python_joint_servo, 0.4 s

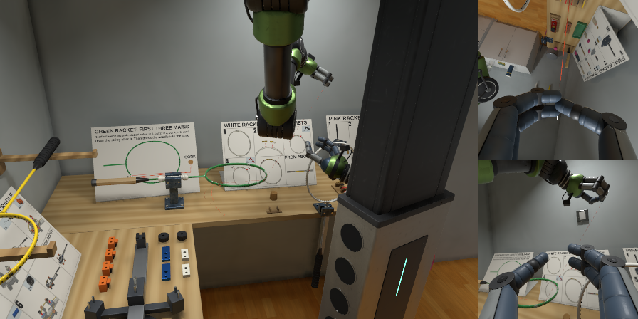R joints -95 -40 95 -122 -71 -147, 293 -115 1112, 96 -3 29, -3 -100 0, 29, tips 0 -24 145, 12 22 146, -12 22 146. L joints -41 21 100 19 -64 -126, 458 -293 1267, -25 -79 -55, 97 -23 -11, 0, tips 0 5 128, 12 -5 130, -12 -4 130. Torso joints 845. Base. Camera -555 660 1561, 79 -45 -42, -49 -87 3
right.servo_j([-1.659, -0.702, 1.654, -2.131, -1.246, -2.557])
right.gripper.move(0.029)
right.move_thumb(0.000, -0.024, 0.145)
right.move_index(0.012, 0.022, 0.146)
right.move_middle(-0.012, 0.022, 0.146)
left.servo_j([-0.719, 0.374, 1.748, 0.327, -1.116, -2.204])
left.gripper.move(0.000)
left.move_thumb(0.000, 0.005, 0.128)
left.move_index(0.012, -0.005, 0.130)
left.move_middle(-0.012, -0.004, 0.130)
torso.move(0.845)
base.move(0.000, 0.000, 0.000)

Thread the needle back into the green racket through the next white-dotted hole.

right.move_thumb(0.000, -0.024, 0.146)
right.move_index(0.012, 0.022, 0.147)
right.move_middle(-0.012, 0.022, 0.147)
left.servo_j([-0.726, 0.403, 1.738, 0.330, -1.134, -2.193])
left.move_thumb(0.000, 0.003, 0.127)
left.move_index(0.012, -0.003, 0.129)
left.move_middle(-0.012, -0.003, 0.129)
